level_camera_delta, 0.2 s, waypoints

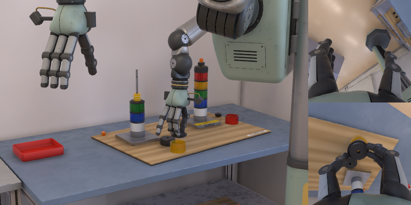R 78 526 1718, -6 99 -10, -55 -12 -82, 44, tips 0 -36 145, 23 24 146, 0 26 146, -23 84 142. L -170 203 1069, 0 100 0, 40 0 92, 126, tips 0 76 145, 23 -74 147, 0 -74 147, -23 -74 147. Base. Camera 608, 0 24 97, 100 0 0

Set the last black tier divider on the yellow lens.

R501500501500500500485t500504500i500495499m500497499r500500500 L500500500500500500500 B500500500
